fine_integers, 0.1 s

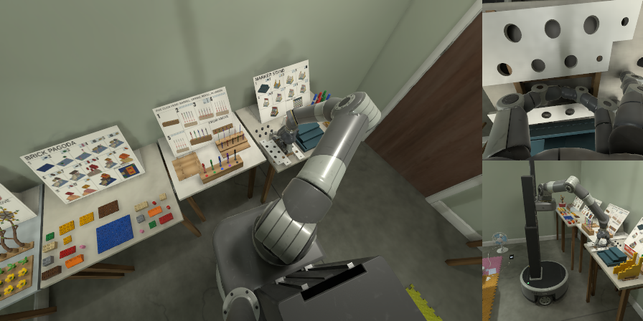R 569 -350 784, 8 0 -100, 100 2 8, 0, tips 0 -13 157, 30 109 169, 0 5 159, -30 109 169. Base. Head -20 58. Camera 5 133 1731, 50 -18 -85, -34 -94 0
56918,-35050,78362,21586,22010,888,0,0,-1306,15679,3034,10854,16887,0,513,15917,-3034,10864,16891,0,0,0,-3473,10129

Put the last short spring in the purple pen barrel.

56923,-35060,78546,21596,22014,884,0,0,-1166,15659,3034,10781,16956,0,213,15791,-3034,10897,16870,1,0,-2,-3469,10128
